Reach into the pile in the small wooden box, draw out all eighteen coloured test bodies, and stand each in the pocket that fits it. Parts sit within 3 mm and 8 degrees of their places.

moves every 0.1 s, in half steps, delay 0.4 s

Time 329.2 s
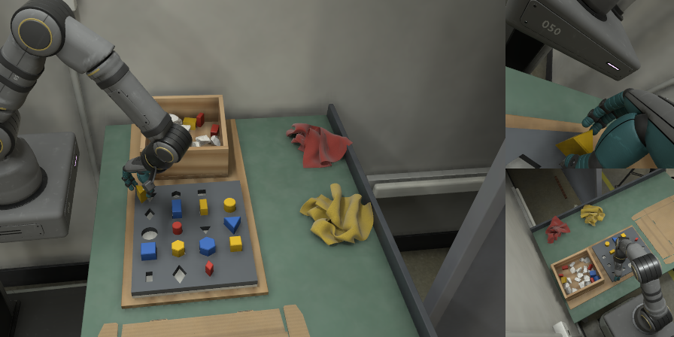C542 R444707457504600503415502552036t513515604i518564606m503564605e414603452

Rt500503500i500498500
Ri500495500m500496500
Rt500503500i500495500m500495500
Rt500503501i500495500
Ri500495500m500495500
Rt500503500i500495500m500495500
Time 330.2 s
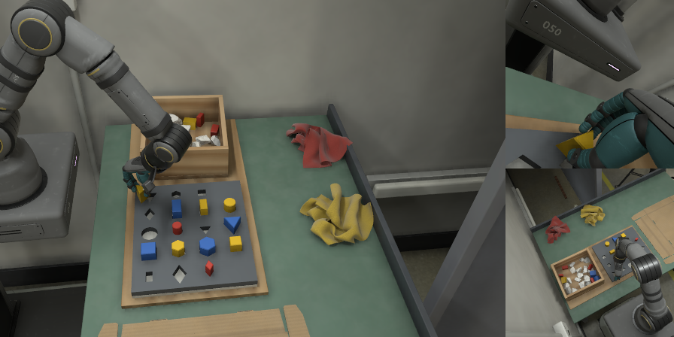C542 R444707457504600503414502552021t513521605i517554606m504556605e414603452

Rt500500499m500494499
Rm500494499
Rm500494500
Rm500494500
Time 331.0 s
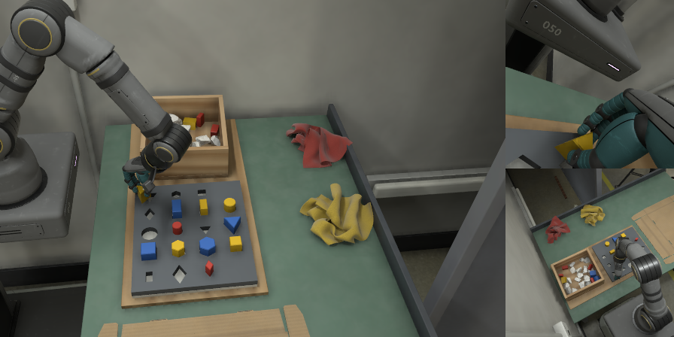C542 R444707457504600503414502552017t513520605i518551606m503547606e414603452

R507492506500490500500t500506499i500496499
R514494510500480500500m500496498
R518498513500472500500i499497499
R519500512500468500500
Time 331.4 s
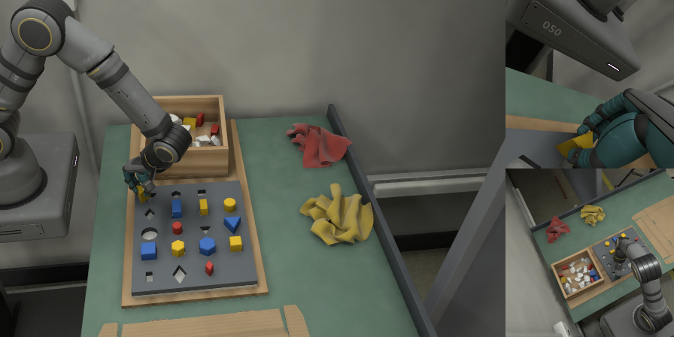C542 R444707457504600503414502552014t513522605i518550605m504548606e414603452

R516500509500474500500
hold
hold
hold
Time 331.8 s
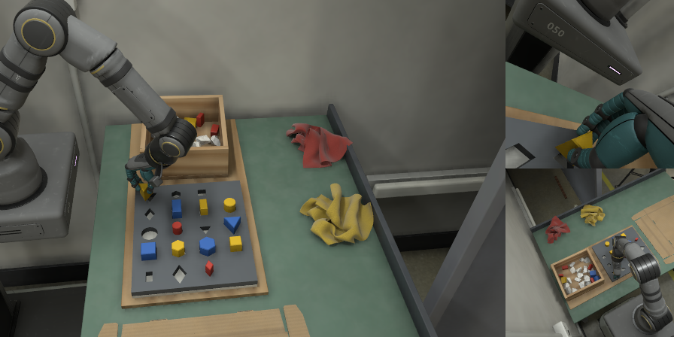C542 R446706459503600503410502543015t513521605i518549606m503547606e415603453

R500500500
hold
hold
R502500499499500498500
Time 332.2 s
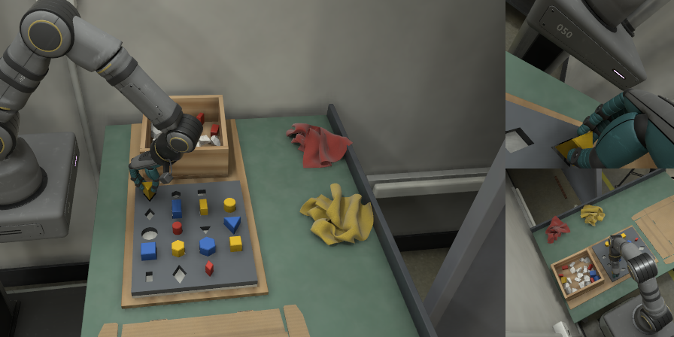C542 R447706459503600503406502535015t513521605i518550606m503547606e416605455

R501502497497502497500m500498499
R501504497
R499506498
R501508497497500499500
R501510497
R502512499
R500512500
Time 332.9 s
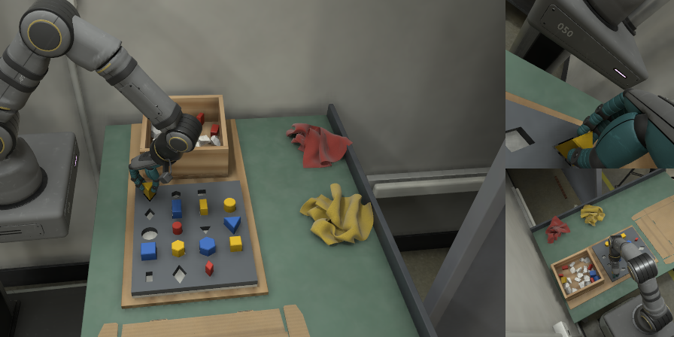C542 R447707459504600503406503535015t513521605i518550606m503548606e416604455

R498512501
hold
R500506500
hold
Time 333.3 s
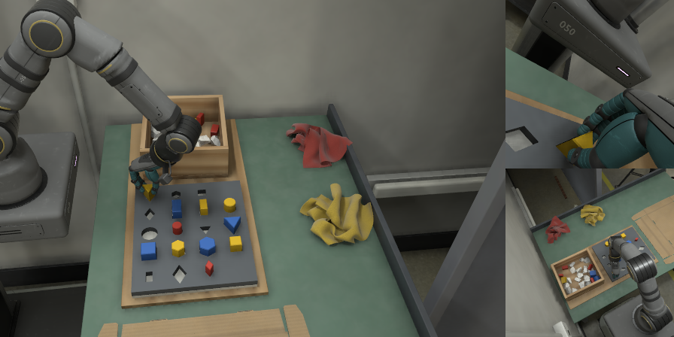C542 R447708459505600501406504535015t513522605i518550606m503548606e417605455

hold
hold
hold
Rt500503499i500498499m500499499
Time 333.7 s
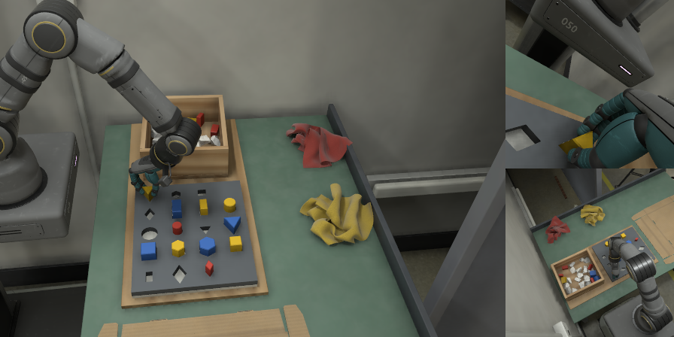C542 R447710459505600501406504535015t513522605i518550606m503548606e417606455

Rt499500500i500499500m500499500
Rt500499500i500501500m500501500
Rt500498500i500502500m500502500
Rt500498500i500503500m500503500
Rt500497500i500503500m500503500
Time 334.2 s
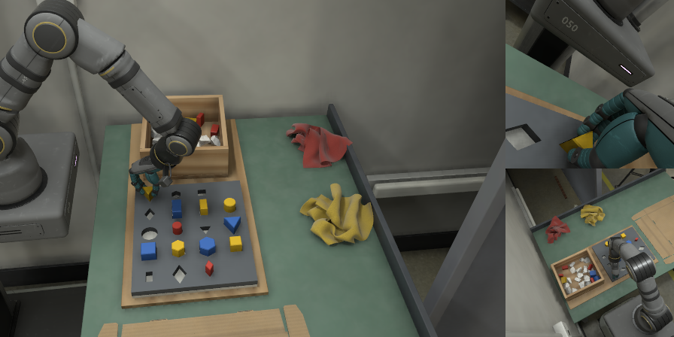C542 R447710459505600501406504535015t513521605i518550605m503548606e418606455

Rt500493500i500511500m500513500
Rt500496500i500509500m500511500
Rt500499500i500506500
Rt500502500
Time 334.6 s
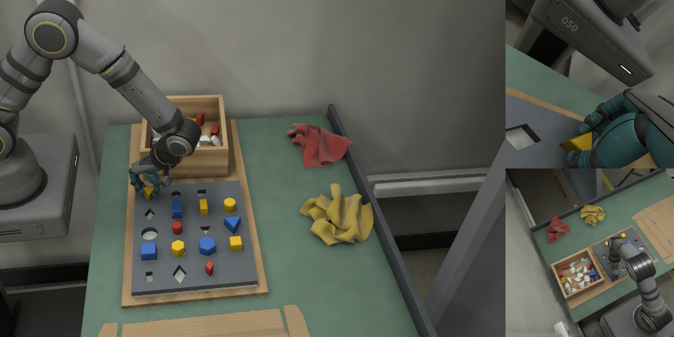C542 R447710459505600501406504535020t513519605i518552606m503550606e418606455

hold
Rm501500499
hold
Rt500501500
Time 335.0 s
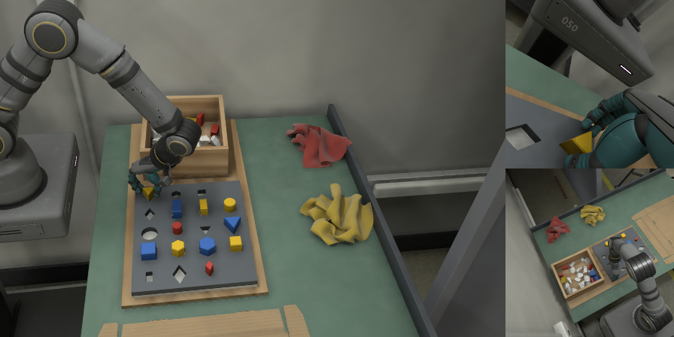C542 R447710459505600501406504535034t513515605i518561606m503561606e418606455

hold
hold
R503470501499506503500
R505444502500514504500
R509436507499524509500
R512450508498528511500
R510470509497524510500
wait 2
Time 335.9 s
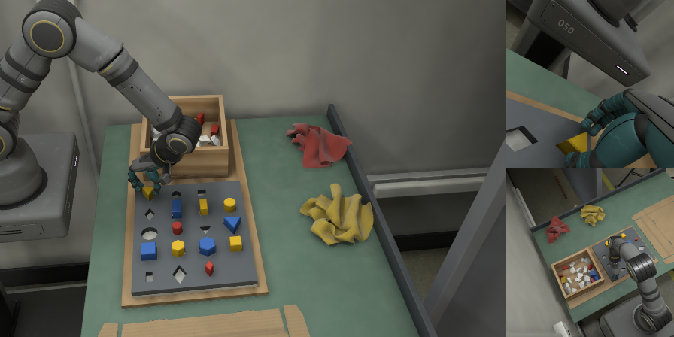C542 R448707460504600501407503537031t513517605i518561606m504562605e416605455

hold
hold
R506490504500514504500t500504499i500496499m500498500
R512482510498528511500t500505499i500495499m500495500
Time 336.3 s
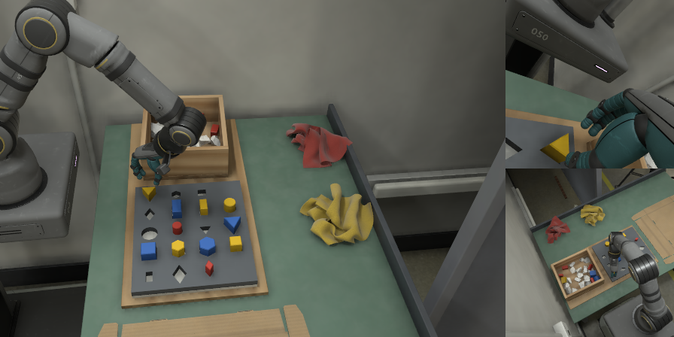C542 R449700461499600499413500549031t513517605i518561606m504562605e415603454

R518474514497540514500t500505500
R519472516496544517500t500501500i499500500m499500500
R518472519496546517500t500505499i500497500m499500500
R519472521497546516500t499500500i500501500
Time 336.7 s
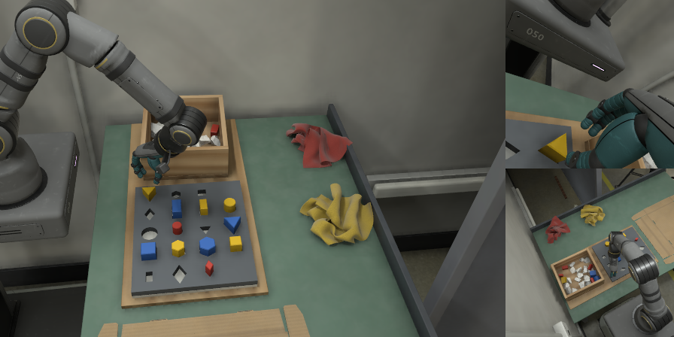C542 R449700461498600499415499552028t513519605i518559605m504561605e415603454

R521472522500548517500t500504499i500498500m500498500
R524472523502548516500t500499500i500500501
R524474523503546518500t500501500i500499500m500499500
R524476523504546518500t500505499i500496499m500498499
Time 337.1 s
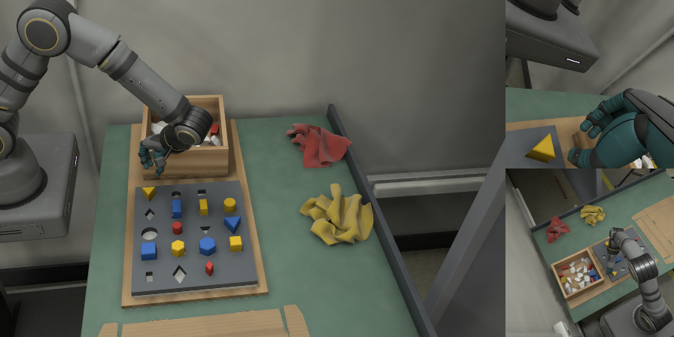C542 R452695464489599498429494570021t513523604i518556605m503558605e416604454

R524476523504546518500t500499501i500500499m500499500
R524476525504546516500i500501500
R523478526506546515500t500496501
R521478528506548515500
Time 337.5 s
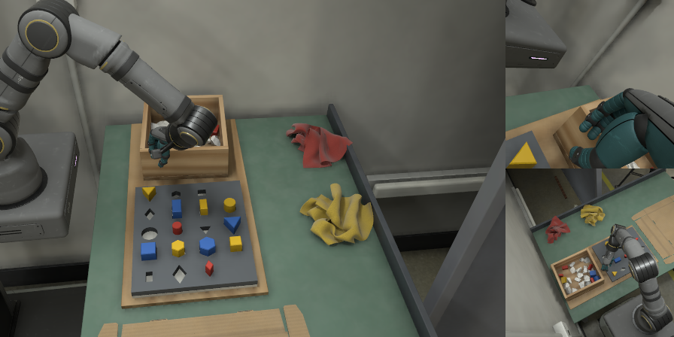C542 R454691468480598502450488586019t513524604i518555605m503557605e416604454

R519480527508548514500
R519482529508548514500
R519484529508546514500
R520486531508548514500
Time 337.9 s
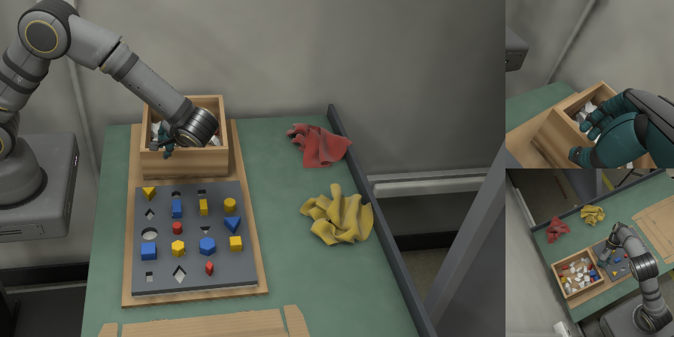C542 R458688472473596510473483595020t513523605i518556605m503556605e417605453

R520484531507548512500
R520484531509548512500
R518486530509548512500
R518490530509548512500
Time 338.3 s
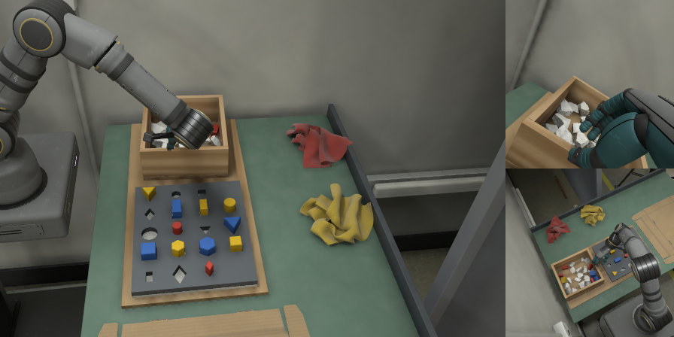C542 R460685477470593521500478598021t513523605i518556605m503556605e415603452

R516494532506548511500
R517494534506548511500
R515496533506548511500
R515496533508546510500
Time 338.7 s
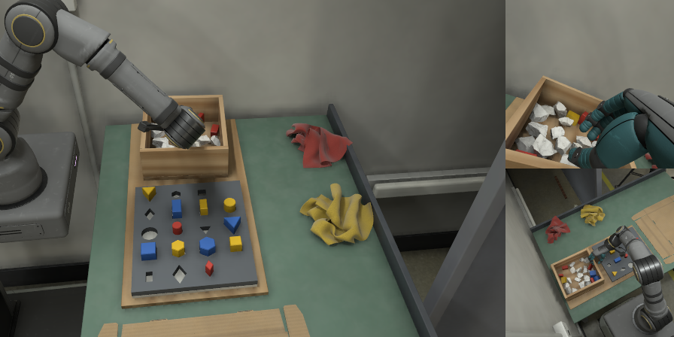C542 R463683482470590532526475593021t513523605i518556605m503556605e412601452

R511498534506546511500
R509502535505548509500
R509504535504550509500
R508506533504550509500
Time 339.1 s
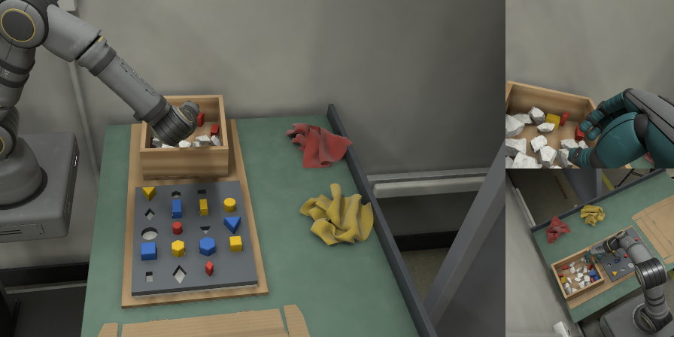C542 R466682488475587542550474583021t513523605i518556605m503556605e408599452

R508506533504548511500
R506508534504546511500
R507510536505546513500
R506510538505548513500
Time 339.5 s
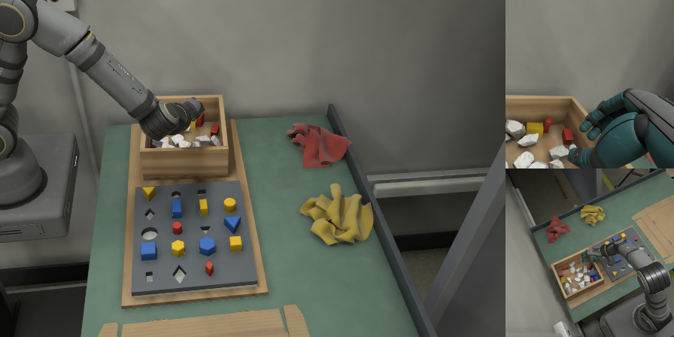C542 R468682494482585550570475566021t513523605i518556605m503556605e404597453

R506512538503548514500
R501514538503548514500
R500516539504548516500
R498518539506546517500
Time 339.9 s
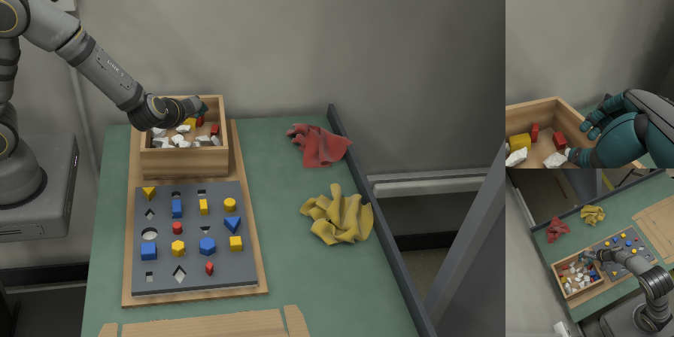C542 R469683500490582556586479546021t513523605i518556605m503556605e399595453

R496522540506546517500
R496526540507546519500
R494528541507546519500
R493528543510546520500
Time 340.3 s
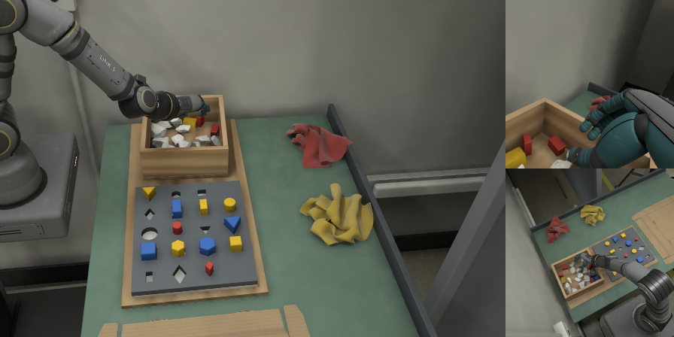C542 R470685506499581559596485522021t513523605i518556605m503556605e397594455

R491530544510546520500
R492532546512544519500
R500546556510538515500
R507560564509530512500
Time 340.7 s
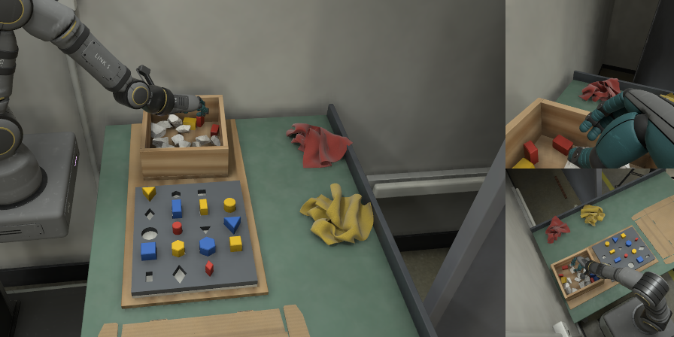C542 R470689513506579561600494498021t513523605i518556605m503556605e396595459

R509552552505520507500
hold
hold
hold
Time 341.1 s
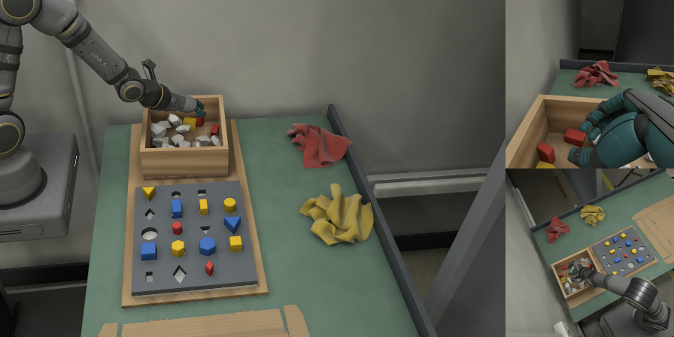C542 R469694521512576564597505476021t513523605i518556605m503556605e396597468

hold
hold
hold
hold
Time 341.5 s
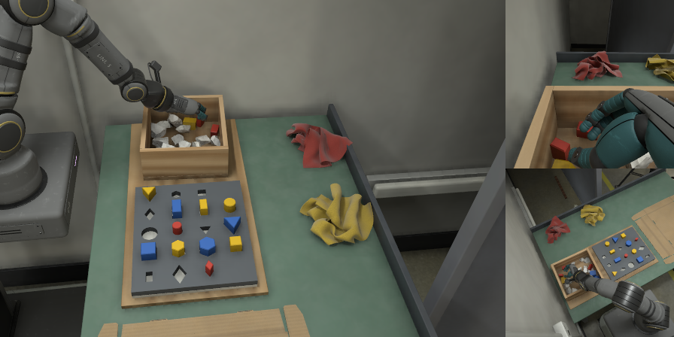C542 R470700526514576564595507470021t513523605i518556605m503556605e398602477

R501500497
R503500497
hold
hold
R501498497
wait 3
R504510505
R509520512
R512532519
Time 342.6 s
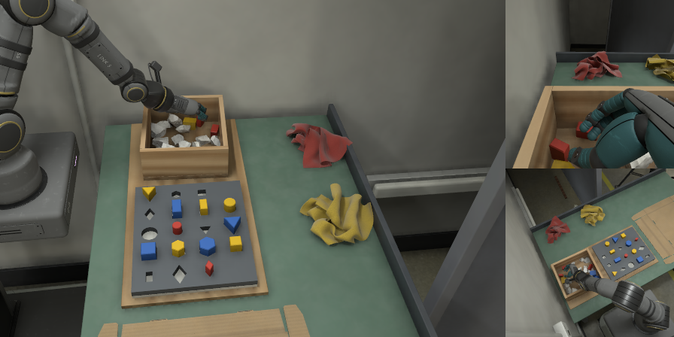C542 R470700526515576564595507470021t513523605i518556605m503556605e398602477

R514536525
R512534525
R509530524
R505524519
R506518515
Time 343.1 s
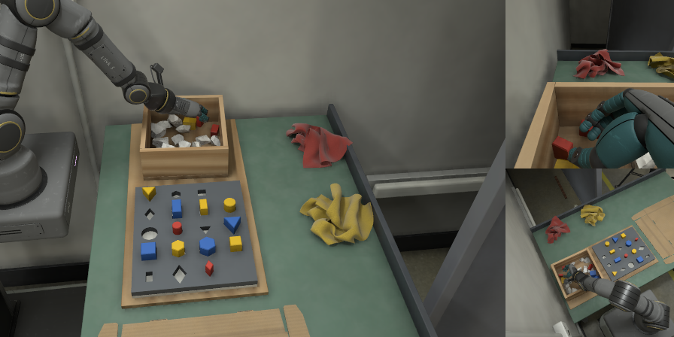C542 R471702528514576564595507470021t513523605i518556605m503556605e399604479

R504510509
hold
hold
hold
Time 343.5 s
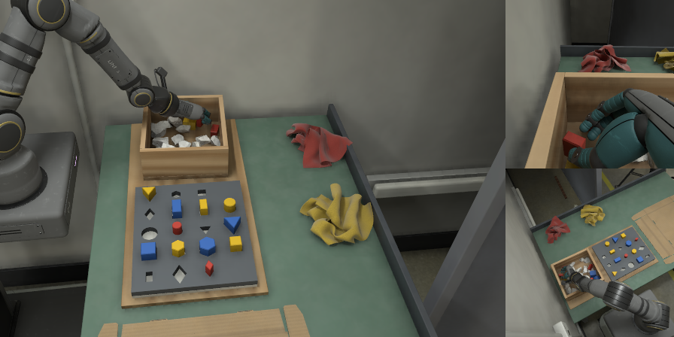C542 R472707532514576564595507470021t513523605i518556605m503556605e402608483

Rt500504500i500499500m500498500
Rt500506500i500496500m500495500
hold
Rt500505500i500496500m500495500
Rt500505500i500496500m500495500
Rt499500500i500496500m500497500
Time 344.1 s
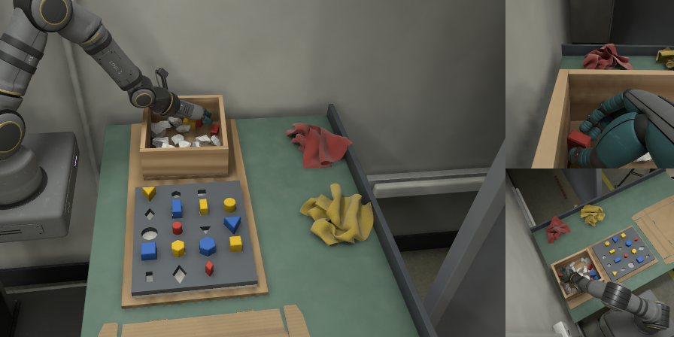C542 R473709533515576564595507470020t513523605i518556605m503555605e402609484

R501500497499500503500t500503499i500499500m500499500
Rt501509497i500497499m501498499
Rt501515495i500495498m501497498
R500500500500500500500t501515494i500493497m500496497
